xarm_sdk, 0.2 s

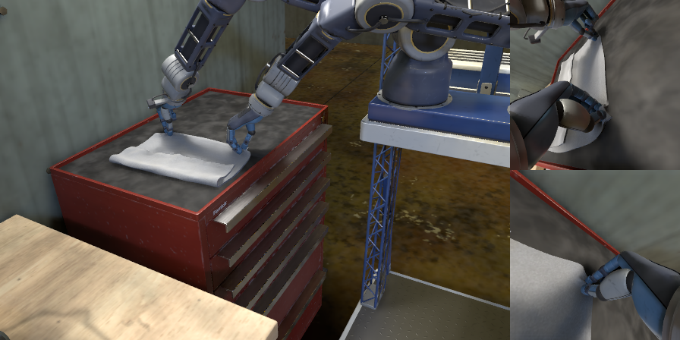R 339 -766 14, 0 0 -100, -43 -90 0, 0, tips 12 30 105, 14 43 106, 5 37 62, -9 34 55. L 336 -520 13, 0 -1 -100, -48 88 0, 0, tips 13 -37 102, 15 -49 105, 2 -46 104, -11 -44 102. Camera 1227 69 518, -75 -46 -47, -51 86 -4
right.set_servo_cartesian([338.6, -766.2, 14.4, 180.0, -0.1, -25.5])
right.set_gripper_position(0)
right.move_thumb(12.1, 30.0, 105.1)
right.move_index(14.0, 43.5, 105.6)
right.move_middle(5.4, 36.5, 62.0)
right.move_ring(-8.6, 33.6, 54.9)
left.set_servo_cartesian([336.1, -519.5, 13.0, -179.8, -0.4, -151.4])
left.set_gripper_position(0)
left.move_thumb(13.5, -36.6, 101.5)
left.move_index(14.8, -49.3, 104.6)
left.move_middle(2.5, -46.1, 103.9)
left.move_ring(-10.5, -44.5, 102.2)

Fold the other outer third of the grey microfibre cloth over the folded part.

right.set_servo_cartesian([339.2, -765.0, 11.5, 180.1, 0.0, -25.4])
right.set_gripper_position(2)
right.move_thumb(18.1, 68.9, 82.1)
right.move_index(23.0, 6.5, 79.6)
right.move_middle(5.4, 36.5, 59.1)
right.move_ring(-8.7, 33.6, 52.0)
left.set_servo_cartesian([337.0, -519.3, 9.9, -180.0, -0.3, -151.3])
left.move_thumb(17.0, -62.7, 86.1)
left.move_index(16.6, -29.1, 95.4)
left.move_middle(3.5, -37.9, 99.7)
left.move_ring(-10.5, -43.8, 102.2)
